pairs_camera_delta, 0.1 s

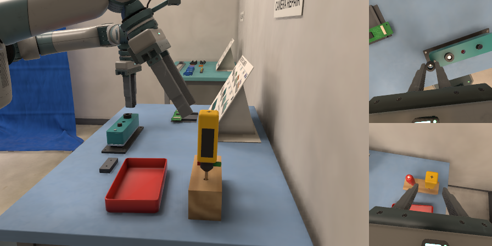R 5 -38 669, 50 84 21, -10 30 -95, 74. L -208 -77 1247, 1 96 29, -28 28 -92, 28. Camera 402, 0 -96 -30

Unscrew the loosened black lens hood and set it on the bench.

R: position x=+0 y=+0 z=+0 | L: position x=+5 y=-10 z=+60 rotation rx=+0.7 ry=+31.5 rz=+9.7 grip=-28
